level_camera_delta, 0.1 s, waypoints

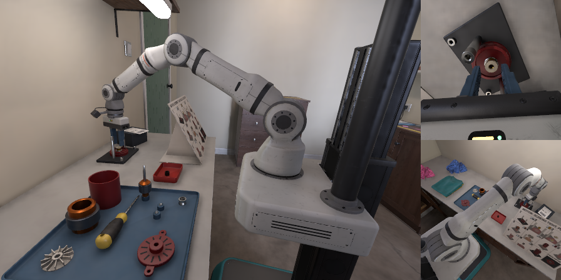R -406 316 849, 0 100 0, -90 0 43, 34. Base. Camera 1164, 2 31 95, 100 -6 0

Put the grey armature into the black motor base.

R500474500500501500500 B500500500
